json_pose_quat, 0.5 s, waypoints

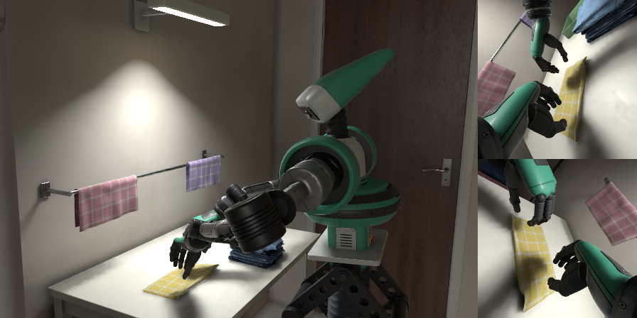R 458 49 900, 22 -2 -98, 70 70 14, 31, tips 15 24 124, 21 70 125, 5 70 125, -12 71 122, -28 73 109. L 419 199 893, 33 -1 -94, -55 81 -20, 32, tips 15 -23 124, 21 -70 125, 4 -70 125, -13 -71 122, -27 -73 109. Base. Camera -195 1238 1414, 39 -91 -15, -92 -40 1
{"right": {"position": [0.458, 0.049, 0.900], "rotation": [0.105, 0.385, 0.916, 0.034], "gripper": 0.031, "thumb": [0.015, 0.024, 0.124], "index": [0.021, 0.070, 0.125], "middle": [0.005, 0.070, 0.125], "ring": [-0.012, 0.071, 0.122], "little": [-0.028, 0.073, 0.109]}, "left": {"position": [0.419, 0.199, 0.893], "rotation": [0.159, -0.304, 0.938, -0.057], "gripper": 0.032, "thumb": [0.015, -0.023, 0.124], "index": [0.021, -0.070, 0.125], "middle": [0.004, -0.070, 0.125], "ring": [-0.013, -0.071, 0.122], "little": [-0.027, -0.073, 0.109]}, "base": [0.000, 0.000, 0.000]}

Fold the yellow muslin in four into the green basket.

{"right": {"position": [0.510, 0.105, 0.879], "rotation": [0.020, 0.104, 0.994, 0.003], "ring": [-0.012, 0.070, 0.122]}, "left": {"position": [0.430, 0.139, 0.876], "rotation": [0.133, -0.010, 0.991, -0.007], "thumb": [0.014, -0.023, 0.124], "middle": [0.004, -0.071, 0.125], "ring": [-0.013, -0.070, 0.122], "little": [-0.027, -0.072, 0.109]}}
